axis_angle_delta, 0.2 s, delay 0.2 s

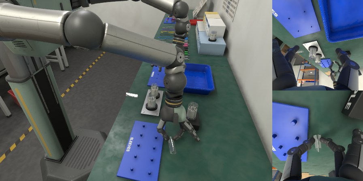R 673 -201 22, 5 -20 -98, 97 25 0, 12, tips 0 -16 144, 23 95 135, 0 13 146, -23 95 136. L 630 165 106, -15 -34 -93, 92 -39 0, 105, tips 0 62 145, 23 -102 129, 0 -61 147, -23 -102 129. Base. Camera 664 -664 568, -21 79 -58, 97 24 -3

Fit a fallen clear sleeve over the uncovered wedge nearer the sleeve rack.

right position: 0.1 0.0 0.3; gripper: 0.7; thumb: 0.0 0.3 0.1; index: 0.0 0.8 -0.6; middle: 0.0 -0.3 0.1; ring: 0.0 0.8 -0.6
left gripper: 10.6; thumb: 0.0 0.0 0.0; index: 0.0 0.0 0.0; middle: 0.0 -0.1 0.0; ring: 0.0 0.0 0.0
base: 0.0 0.0 0.0
